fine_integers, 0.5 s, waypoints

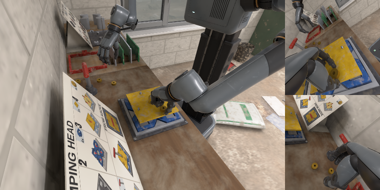R 528 -255 914, 0 0 -100, 96 26 0, 45, tips 17 16 124, 26 78 125, 6 78 125, -15 78 121. L 542 131 863, 0 1 -100, 14 99 1, 17, tips 17 -23 123, 26 -70 125, 6 -44 74, -13 -41 65. Camera 906 402 1324, -51 -55 -66, -75 66 2
52817,-25477,91448,-19043,-24951,34,4544,1703,1581,12371,2635,7771,12459,560,7781,12481,-1540,7832,12086,54231,13146,86263,-2133,-31299,-151,1747,1687,-2306,12323,2561,-7003,12490,560,-4405,7359,-1316,-4056,6536

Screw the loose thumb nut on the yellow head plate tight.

52807,-25500,91468,-19053,-24954,36,4580,1715,1592,12372,2625,7766,12462,560,7798,12485,-1551,7849,12089,54139,13238,86402,13822,-28227,36,1734,1681,-2284,12324,2539,-6964,12487,560,-4421,7410,-1325,-4074,6580
